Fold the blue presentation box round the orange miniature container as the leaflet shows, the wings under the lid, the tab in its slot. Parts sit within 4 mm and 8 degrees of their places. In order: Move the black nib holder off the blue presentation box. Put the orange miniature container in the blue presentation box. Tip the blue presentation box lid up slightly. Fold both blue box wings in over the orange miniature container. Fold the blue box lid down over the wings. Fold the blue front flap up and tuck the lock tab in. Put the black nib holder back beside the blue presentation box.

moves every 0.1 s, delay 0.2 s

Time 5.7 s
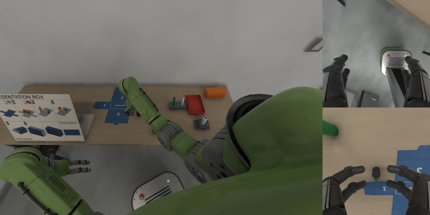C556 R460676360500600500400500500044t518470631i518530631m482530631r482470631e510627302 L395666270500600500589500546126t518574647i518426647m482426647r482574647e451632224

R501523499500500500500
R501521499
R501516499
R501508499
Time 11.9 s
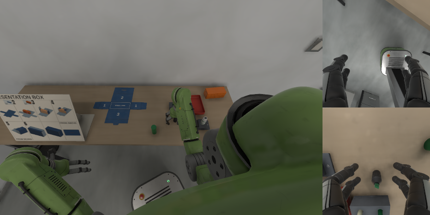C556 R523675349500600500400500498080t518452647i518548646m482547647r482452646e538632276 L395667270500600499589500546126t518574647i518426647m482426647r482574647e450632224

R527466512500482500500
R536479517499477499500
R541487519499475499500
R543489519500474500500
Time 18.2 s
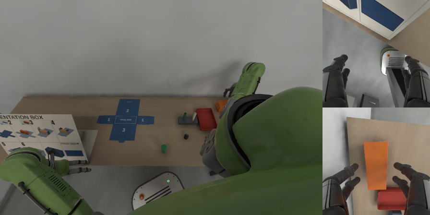C556 R614672381499600500512500401081t518452647i518548646m482548647r482452646e572606318 L395667270500600500589500546126t518574647i518426647m482426647r482574647e450632224

R499520499
R499510499
hold
hold
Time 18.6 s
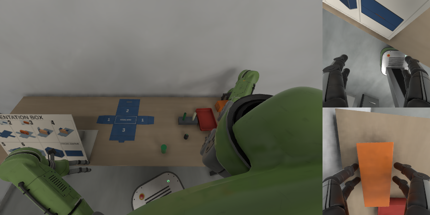C556 R614681381500600500512500401081t518452647i518548646m482548647r482452646e571610317 L395667270500600500589500546126t518574647i518426647m482426647r482574647e450632224

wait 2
R500499499t500503500i500497500m500497500r500503500 Lt500497500i500503500m500503500r500497500
Rt500508495i500491495m500492494r500509494 Lt500492500i500509500m500509500r500491500
Rt500512489i500488489m500488488r500513488 Lt500488500i500512500m500512500r500488500
Rt500511487i500488485m500488485r500512486 Lt500490500i500511500m500511500r500489500
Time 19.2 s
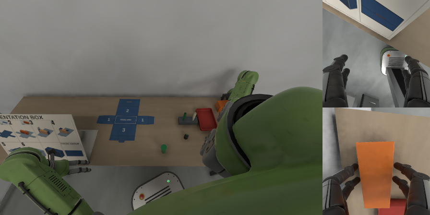C556 R614681381500600500512500401077t518454646i518547646m482546646r482453646e571610317 L395667270500600500589500546126t518572647i518428647m482428647r482572647e450632224

Rt500505493i500496493m500496493r500504493 Lt500492500i500511500m500511500r500489500
Rt500501499i500501500m500501500r500499500 Lt500494500i500511500m500511500r500489500
Rt500501506i500495502m500495502r500506501 Lt500495500i500511500m500511500r500489500
Rt500505505i500488499m500487499r500512499 Lt500494500i500511500m500511500r500489500
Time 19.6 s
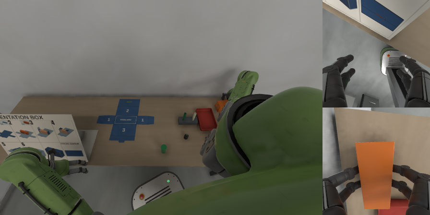C556 R614681381500600500512500401055t518465634i518536634m482536634r482465634e571610317 L395667270500600500589500546100t518559647i518443647m482443647r482557647e450632224

Rt500509501i500483496m500483496r500516496 Lt500493500i500511495m500511495r500489495
Rt500510498i500485496 Lt500492500i500511491m500511491r500489491
Ri500487496m500486496 Lt500491499i500512485m500512485r500488485
Lt500491495i500510488m500510488r500490488
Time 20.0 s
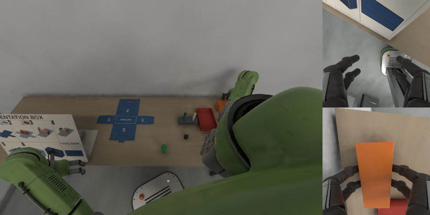C556 R615681381500600501512501401052t519465640i518533636m482533635r482466635e571610317 L395667270500600500589500546077t518551647i518458644m482458644r482542644e450632224

Ri500486496 Lt500491491i500504493m500504493r500496493
Lt500491489i500502498m500502498r500498498
Lt500490491i500501499m500501499r500499499
Lt500494500i500506498m500506498r500494498
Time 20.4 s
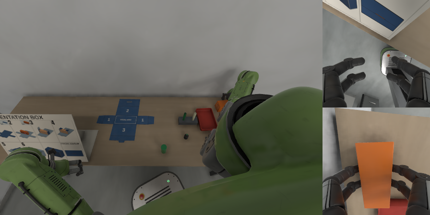C556 R614681381500600501512501401052t519466640i518533636m482533635r482466635e571610317 L395667270500600500589500546053t518538640i518469631m482469631r482531631e450632224

Lt500502500i500501500m500501500r500499500
Lt500500496
Lt500498494
Lt500498499i500504499m500504499r500496499
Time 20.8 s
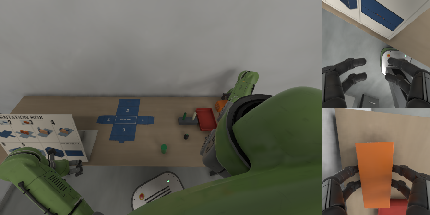C556 R614681381500600501512501401052t519466640i518533636m482533635r482466635e571610317 L395667270500600500589500546045t518533636i518472630m482472630r482528630e450632224

R500498499 L500500499500501500500t500501500i500499500m500499500r500501500
R498490498 L502500501500508500500t500499499
R497479498 L505500504500516500500
R496467498t500510497m500487497 L509500507500525500500
R493459497 L511501509500533500500
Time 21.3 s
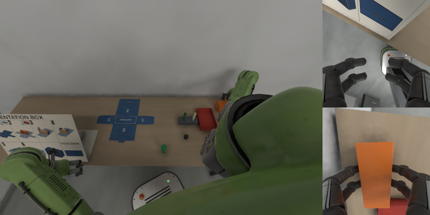C556 R614678381500600501512501401052t519466640i518533636m482533635r482466635e571609316 L395667271500600499592500539044t518531631i518471630m482471630r482529630e450631224

R484458497500499500500 L513500510501539500500
R474463497 L514500511501541499500
R462478497499498500500 L514500512500541499500
R452492497499497501500 L513499512500541500500e499498501
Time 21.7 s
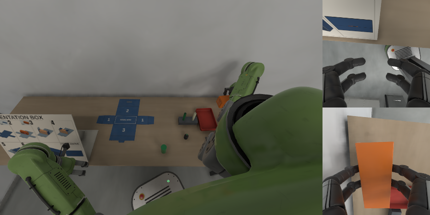C556 R609663380501600501512501401052t519466640i518533636m482534636r482466635e566605314 L400667275499600500600501490044t518530631i518470630m482470630r482530630e451630223

R447500497499497501500 L513499512501541500500e498502502
R447500498 L513499512501541499500e498503503
R448499498499498501500 L513499512500541499500e498501503
R448499497499497501500 L513499512500541500500
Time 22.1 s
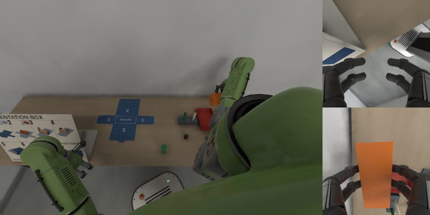C556 R590659379501600501516501401052t519466640i518533636m482534636r482466635e556607309 L406666281499600500576500436044t518530631i518470630m482470630r482530630e451630224

R448500497500497500500 L513499513500542500500
R448501496500497500500 L512499513500541499500
R449501496500497501500 L512499513500541499500
R448500496500497501500 L512499513501541499500
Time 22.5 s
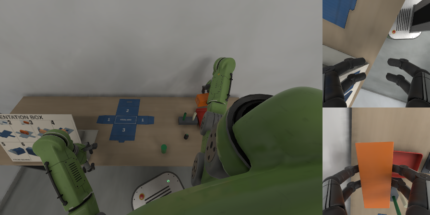C556 R569660378501600501519500402052t519466640i518533636m482534636r482466635e547610304 L412666287499600499526500403044t518530631i518470630m482470630r482530630e450628225

R448500496499497501500m500487499 L512499514501541500500
R448499496e484499495 L511499515501541500500
R449500495500498501500 L511498516501541500500
R449501494500497501500 L511498516501541499500
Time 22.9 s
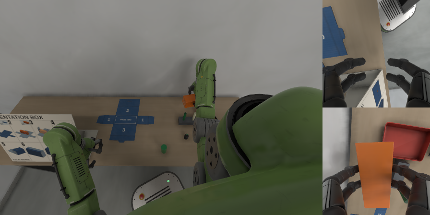C556 R547661377501600500523500403052t519466640i518533636m482534636r482466635e540612301 L417666293499600500467500406044t518530631i518470630m482470630r482530630e449625228

R451504489500496501500 L511499515500541499500
R452502484500496501500 L511498515500541500500
R454503478500496501500 L511498516501542500500
R456504475500496500500 L511498516501542500500
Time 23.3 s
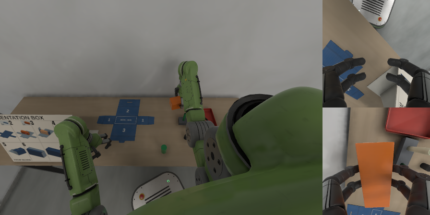C556 R526663374500600500528500404052t519466640i518533636m482534637r482466635e535614297 L422667300500600499419500441044t518530631i518470630m482470630r482530630e448623231

R459505471500495500500 L510498516501541500500
R461504468500495501500 L510498517501541500500
R462505466499495501500 L509499517500541500500
R463506465499495501500 L509499517500541500500
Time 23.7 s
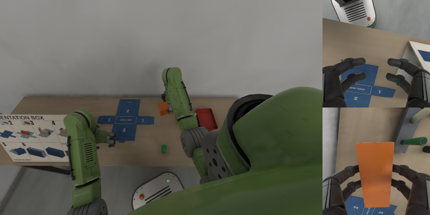C556 R508665363501600501534500406052t519466640i518533636m482534637r482466635e532617289 L426666308500600500400500497044t518530631i518470630m482470630r482530630e447620236

R463506465499495501500 L510499518501541500500
R464506465500495501500 L510499518501541499500
R466505467500495500500m500486496r500514497 L510498517501539500500
R470504471499496500500e498501492 L508497515501535500500e500499514
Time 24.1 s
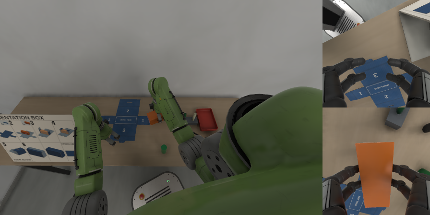C556 R493668348500600500541500409052t519466640i518533636m482534637r482466635e531620282 L430666316500600500416500554044t518530631i518470630m482470630r482530630e447617243

R477502478499497501500e497500496 L507498511501527500500
R483501485e498500498 L504498508500519500500e500502504
R491500492500499501500 L502499504500510500500e500498505
hold
